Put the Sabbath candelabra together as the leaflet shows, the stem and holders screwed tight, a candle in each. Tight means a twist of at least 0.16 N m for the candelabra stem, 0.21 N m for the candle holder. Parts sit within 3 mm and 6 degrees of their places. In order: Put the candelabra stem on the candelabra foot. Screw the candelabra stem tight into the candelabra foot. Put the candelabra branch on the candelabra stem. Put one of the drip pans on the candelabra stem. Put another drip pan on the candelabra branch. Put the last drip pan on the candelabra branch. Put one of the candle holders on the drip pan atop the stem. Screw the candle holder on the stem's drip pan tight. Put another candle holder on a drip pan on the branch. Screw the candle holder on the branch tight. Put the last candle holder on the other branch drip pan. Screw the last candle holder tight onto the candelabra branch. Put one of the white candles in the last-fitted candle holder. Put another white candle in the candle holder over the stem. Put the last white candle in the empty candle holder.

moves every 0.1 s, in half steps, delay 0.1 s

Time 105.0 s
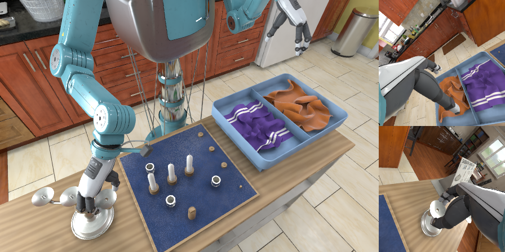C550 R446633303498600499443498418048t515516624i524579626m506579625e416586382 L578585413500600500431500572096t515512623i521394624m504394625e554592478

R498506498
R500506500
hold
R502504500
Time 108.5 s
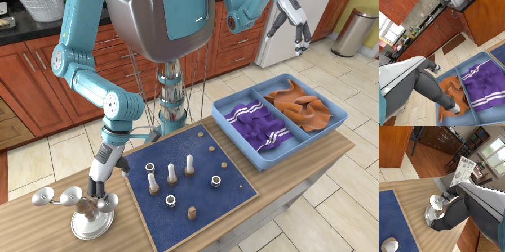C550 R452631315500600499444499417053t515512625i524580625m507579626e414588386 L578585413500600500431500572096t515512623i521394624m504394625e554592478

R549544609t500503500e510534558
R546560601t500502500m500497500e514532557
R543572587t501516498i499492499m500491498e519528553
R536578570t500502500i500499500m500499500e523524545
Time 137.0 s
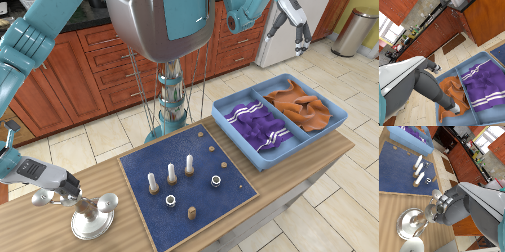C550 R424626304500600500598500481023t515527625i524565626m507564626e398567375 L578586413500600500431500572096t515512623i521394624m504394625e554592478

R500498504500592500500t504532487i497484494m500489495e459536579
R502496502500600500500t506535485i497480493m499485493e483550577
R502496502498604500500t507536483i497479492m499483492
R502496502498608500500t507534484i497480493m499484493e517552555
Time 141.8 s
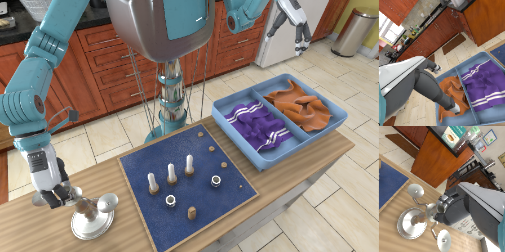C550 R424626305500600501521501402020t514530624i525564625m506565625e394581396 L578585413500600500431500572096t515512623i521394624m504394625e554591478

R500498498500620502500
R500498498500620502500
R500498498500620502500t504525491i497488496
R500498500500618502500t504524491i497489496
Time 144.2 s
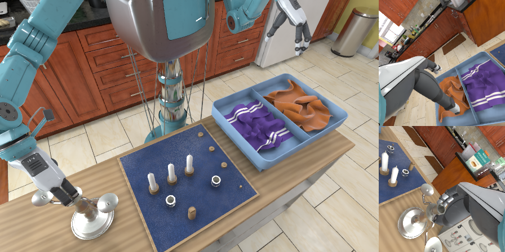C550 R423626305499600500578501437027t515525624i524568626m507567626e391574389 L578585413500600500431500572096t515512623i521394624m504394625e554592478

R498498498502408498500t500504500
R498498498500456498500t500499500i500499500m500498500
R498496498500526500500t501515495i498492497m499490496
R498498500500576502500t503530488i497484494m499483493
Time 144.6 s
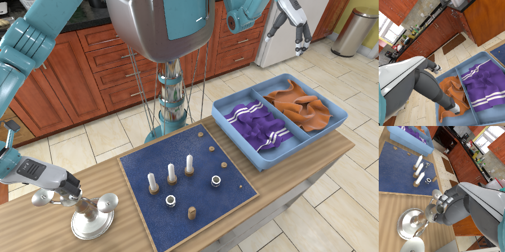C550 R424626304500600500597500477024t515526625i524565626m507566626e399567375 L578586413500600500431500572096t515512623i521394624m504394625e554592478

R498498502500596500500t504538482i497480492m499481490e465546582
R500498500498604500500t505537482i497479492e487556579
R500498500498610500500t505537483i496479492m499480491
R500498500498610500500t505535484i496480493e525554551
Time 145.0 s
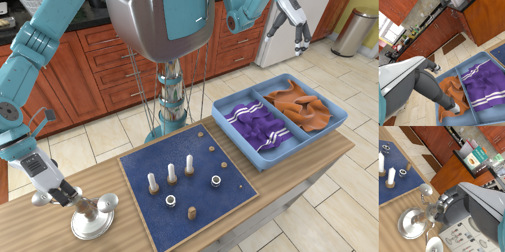C550 R423626305499600501560501420019t514530623i525564625m506564625e392575390 L578585413500600500431500572096t515512623i521394624m504394625e554592478

R502498500498612500500t505533486i496482493m499482492
R502500498498616502500t505529488i497483494m501485493
R500500498498618502500t504525491i497486495m501487495
R500498500500620502500t504522493i498488496m501489496
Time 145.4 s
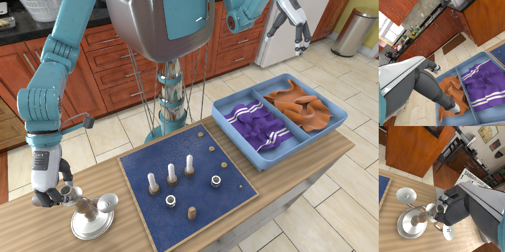C550 R424626305500600501494501400019t514530624i524564625m505563625e401587397 L578585413500600500431500572096t515512623i521394624m504394625e554592478

R502500500500620502500t503520493i498489496m500490496
R502500498500620502500t503518494i498490497m500491496
R502500498500620502500t502517495i498491497m500492497
R502500498500620502500t503519494i497490497m499491496
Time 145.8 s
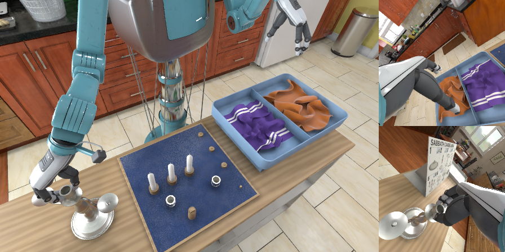C550 R424626305501600501420501440020t515529624i525564625m507563625e424593389 L578585413500600500431500572096t515512623i521394624m504394625e554592478

R502498498500618502500t501510498i499495499m500496499
R502498498500616502500t501500500i501500500m501500500
R502498500500566502500t501499500i501501500m501501500
R502500500500478502500t501499500i500502500m500501500e485518517
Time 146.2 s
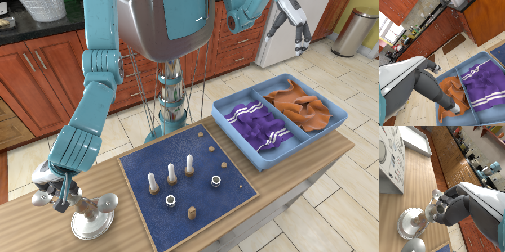C550 R424626304501600500402501521022t514527624i525564625m506564625e442582372 L578585413500600500431500572096t515512623i521394624m504394625e554592478

R500500500500412502500t501498500i499502500m500501500
R500500502500386500500t500497500i500504500m500503500
R500500502500382500500t500493500i500507500m500508499
R498500500500382500500i499506500e396526575
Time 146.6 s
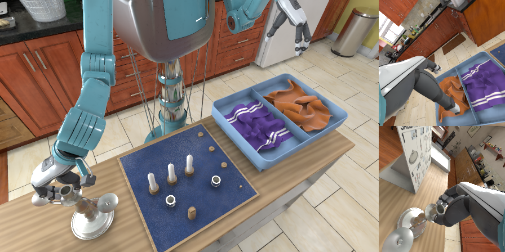C550 R424626305500600500405500468028t515525624i525568625m507567626e434590381 L578585413500600500431500572096t515512623i521394624m504394625e554592478

R498500500500382500500t501497500m500504500
R498498500500382498500
R498498500502382498500t500501500
R498498498500382498500
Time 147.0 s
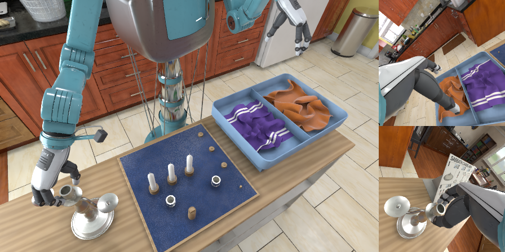C550 R424626305499600501463500407038t515520624i524573625m507573625e413592395 L578585413500600500431500572096t515512623i521394624m504394625e554592478

R498500496500384498500
R496500496500390496500
R496498496502392496500t500503500i500496500m500496500
R496496494500394498500t500509500i500490500m500490500e484446443
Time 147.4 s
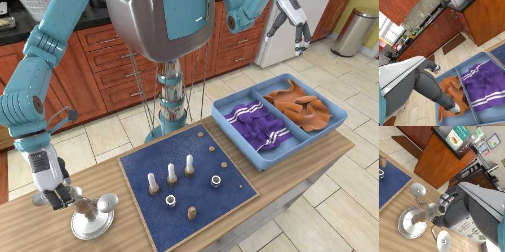C550 R424627305499600501545501411037t515521624i524573625m507573625e394581395 L578585413500600500431500572096t515512623i521394624m504394625e554592478

R496496494500396498500t501507499i500497499m500496499
R498498494500400496500t500500501i500499500m500498500
R498498496500406498500t500499500i500499500m500498499
R500496498500426500500t501516496i499490498m499490497
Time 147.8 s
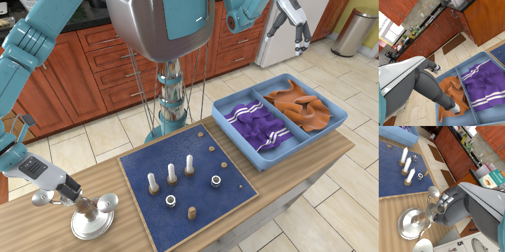C550 R423627305500600500594500465027t516526624i524568625m507567625e395571382 L578585413500600500431500572096t515512623i521394624m504394625e554591478

R500496498500460500500t503532488i498482495m499484494
R498498500t504539482i497479492m499481491
hold
Ri496479492m499481491
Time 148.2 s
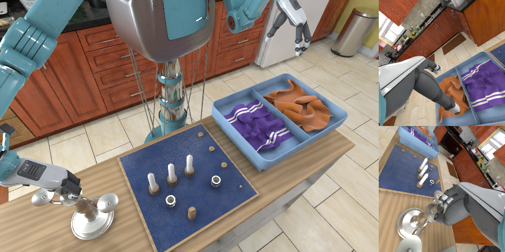C550 R423626304500600500600500490019t516530624i524564625m506564624e401566372 L578585413500600500431500572096t515512623i521394624m504394625e554591478

R500498500500512502500
R500498500500538502500t503535484i497480493m499482492
R498498502500558500500t503532486i497482494m499484493
R498500502500566500500t503529488i497484495m499485494
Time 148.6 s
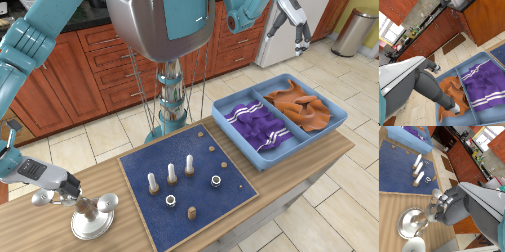C550 R423626304499600500598501478019t515530624i524564625m506564625e398567375 L578585413500600500431500572096t515512623i521394624m504394625e554591478

R500500500500568500500t503525491i497486496m499487495
R500500500500568500500t503522492i498488496m500489495
R500500500500566500500t503520493i498489496m500490496e485524547
R500500500500566500500t503517495i498490497
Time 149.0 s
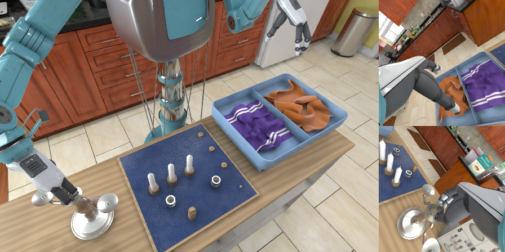C550 R423626305499600501572501431020t514529624i525564625m506564625e391572387 L578585413500600500431500572096t515512623i521394624m504394625e554591478

R500500500500568500500
R500500502500568500500t503523492i497488496m499489495
R500500502498568500500t503525491i497487496m499488495
R500500500500566500500
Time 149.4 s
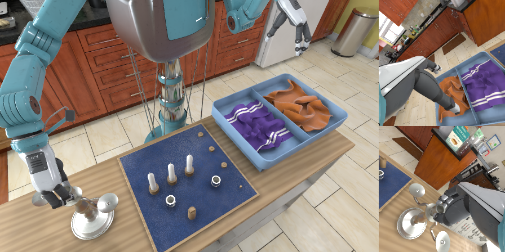C550 R423626305500600501531501405020t515529624i524564625m506563625e391577394 L578585413500600500431500572096t515512623i521394624m504394625e554592478

R500500500500566500500t504527490i497485495m500487495
R500500500500568500500
R500500500500568500500
R502500500500566502500t503526490i498486495
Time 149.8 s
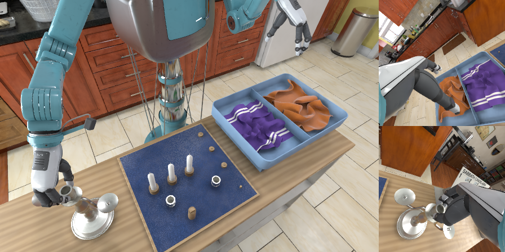C550 R423626305500600500483500402020t515529624i524564625m506563625e399585396 L578585413500600500431500572096t515512623i521394624m504394625e554592478

R502500500500566502500
R500500500500566500500t503525491m500489495
R500500500500566500500
R502500500500566500500t503524492i497488496
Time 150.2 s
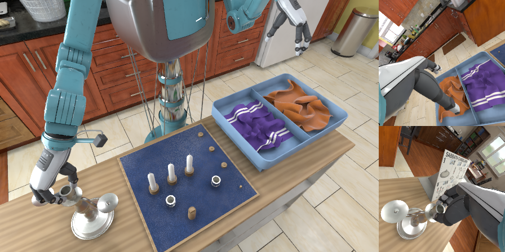C550 R424626305500600500439500421020t515529624i525564625m507563625e411591393 L578585413500600500431500572096t515512623i521394624m504394625e554592478

R502500500500568502500
R502500500500568502500
R502500498500566500500
R502498498500566500500
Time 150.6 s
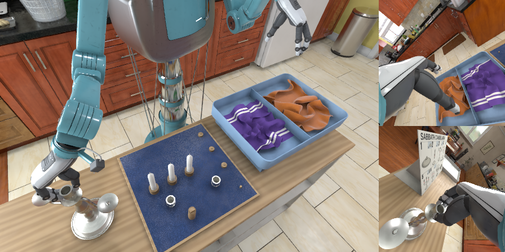C550 R424626305500600500409499460020t515529624i524564625m507563625e425591386 L578585413500600500431500572096t515512623i521394624m504394625e554592478

R502498500502566500500
R502500500502566500500t505524492
R502500500500566500500
R502500500500566500500
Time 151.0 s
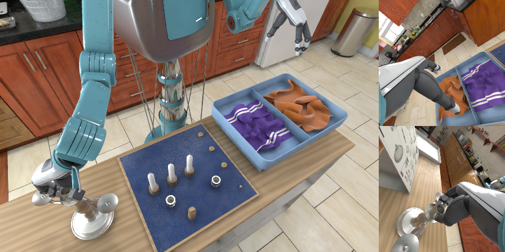C550 R424626305500600500400500507020t514529624i524564625m507564625e437586376 L578585413500600500431500572096t515512623i521394624m504394625e554592478

R500500500500556500500
R500500500500500500500
hold
Rt508523492
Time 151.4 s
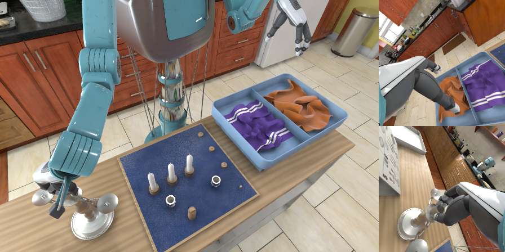C550 R424626305499600500403499526020t514529624i524564625m507564625e442580370 L578586413500600500431500572096t515512623i521394624m504394625e554592478

hold
hold
Rt505522492
Rt503511497i499494498m499494498
Rt500499500i500501500m500500501
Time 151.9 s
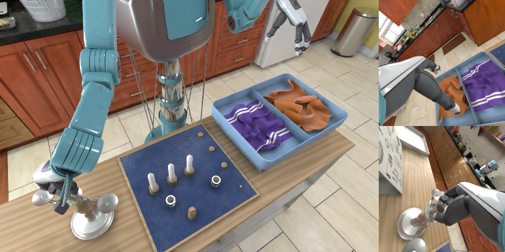C550 R424626305499600500403500524022t514528624i524565625m506564625e441581371 L578585413500600500431500572096t515512623i521394624m504394625e554592478

Rm500501500
Rt500499500i500502500m501502500
Rt500498500i500502500m500502499
Rt500497500i500503500m500503500
Rt501494500i499506500m500507500
Rt501495500m500506500
Rt501497500m500503500
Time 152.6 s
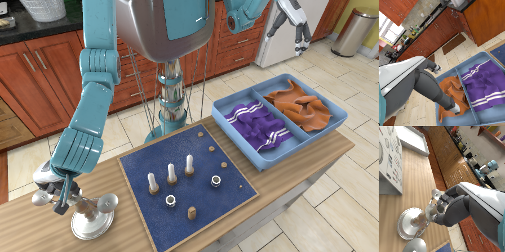C550 R424626304500600500403500525030t514524624i524569625m507569625e441581371 L578585413500600500431500572096t515512623i521394624m504394625e554592478

Ri500501500
R500500500500484500500
R500502500500458498500
R500504500500440498500
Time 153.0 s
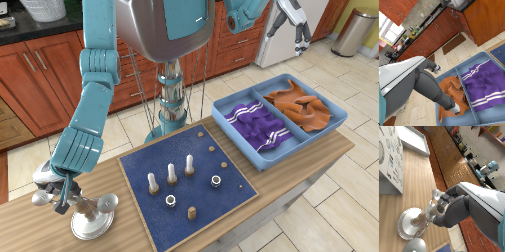C550 R424626304500600500402500521036t515521624i524573625m507572625e441582372 L578585413500600500431500572096t515512623i521394624m504394625e554592478

R500502500500434500500
R500500500500450500500
R500500500
R500500500500496500500
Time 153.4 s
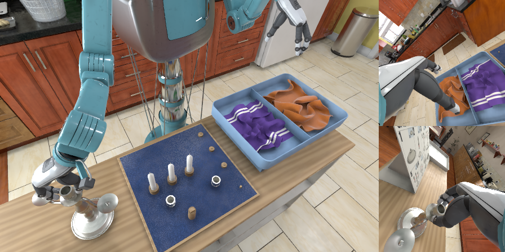C550 R424627304500600500402500482036t515521624i524573625m507572625e433589381 L578585413500600500431500572096t515512623i521394624m504394625e554592478

hold
R500500500500500500500
hold
R500502500
R498504500
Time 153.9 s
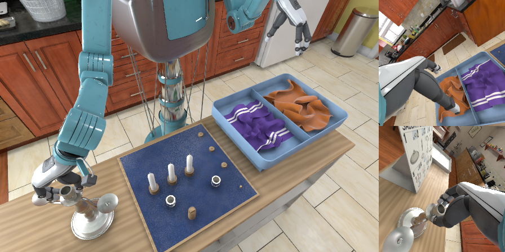C550 R424627304500600500403500477036t515521624i524573625m507572625e433590381 L578585413500600500431500572096t515512623i521394624m504394625e554592478

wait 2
Ri500499500
Rt500506500i500494500m500494500
R502498500t500511500i500488500m500488500
Rt500511500i500488500m500488500
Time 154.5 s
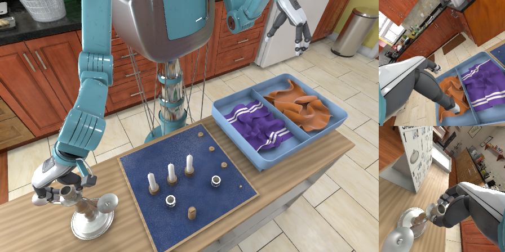C550 R424627304500600500403500477034t515522624i524571626m507571625e433590381 L578585413500600500431500572096t515512623i521394624m504394625e554592478

Rt500509500i500494500m500495500
R502502500500508500500t501507498i499496498m499496498
R502504500500514500500t503523491i498489495m499489494
R500506500500518500500t505536483i497481492m499482490
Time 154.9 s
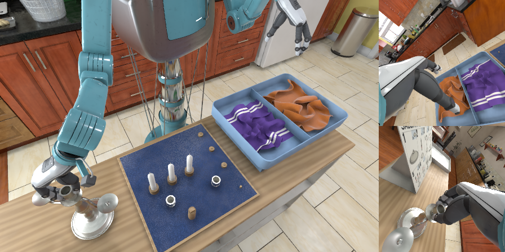C550 R424627304500600500403500478023t515527625i525564626m507565627e433589381 L578585413500600500431500572096t515512623i521394624m504394625e554592478

R500506500500520500500t506539481i497480492m499480490
R500504502500520500500t506539481i496479492m498479490
R500504502500520500500
R500504502502520500500t507539482
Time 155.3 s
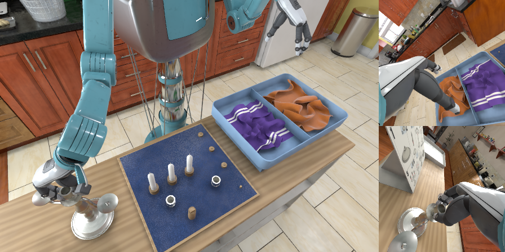C550 R424627304500600499400500492019t514529624i525563625m506565625e436588378 L578585413500600500431500572096t515512623i521394624m504394625e554592478

R500504506502520500500i496481493m501478490
R500502508502520500500
R500502506502520500500
R502504504500518500500
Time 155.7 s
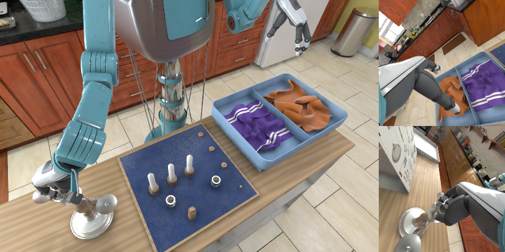C550 R424627304500600500400500506017t513531624i524561625m502565625e439585375 L578585413500600500431500572096t515512623i521394624m504394625e554592478

R506502502500516498500t507536482m503476488
R506502502500516498500
R506504502500516498500
R506502500500514498500
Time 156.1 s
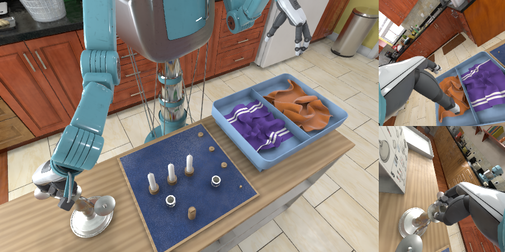C550 R423627305499600500402500518017t514531623i524561625m507566626e441583373 L578585413500600500431500572096t515512623i521394624m504394625e554592478

R508502500500514498500
R508502500500514500500
R508502500500514498500
R506504500500516498500
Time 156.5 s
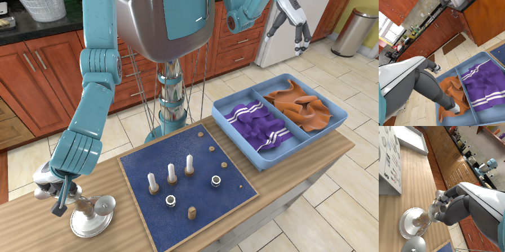C550 R423627305499600500404499528017t512532623i524560625m509567626e442580371 L578585413500600500431500572096t515512623i521394624m504394625e554592478

R506504500500516498500t511536482
R506504500502514498500
R508502500502514498500
R508502500500516498500
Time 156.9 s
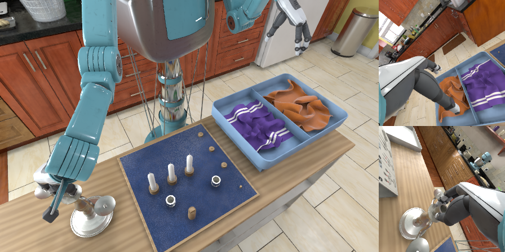C550 R423627304499600500407499538017t510532623i524559625m510568626e443577368 L578585413500600500431500572096t515512623i521394624m504394625e554592478

R508502500498514498500t513536482i496484493m495472486
R506502498498508498500
hold
hold
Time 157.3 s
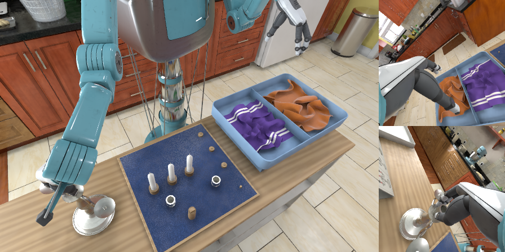C550 R424627305499600500411499546016t512532623i523559624m509568626e444575366 L578585414500600500431500572096t515512623i521394624m504394625e554592478

hold
Rt512536482i498486494
hold
R500502498500500500500
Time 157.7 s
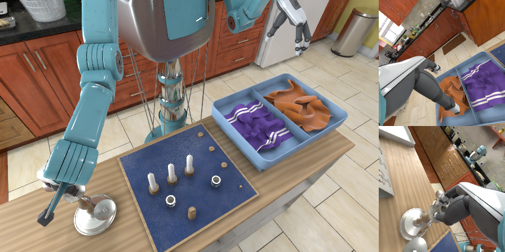C550 R424628305500600500411500546016t513532623i523559624m508567626e445575366 L578585414500600500431500572096t515512623i521394624m504394625e554592478

hold
hold
hold
Rt508534485i498488495m497477489
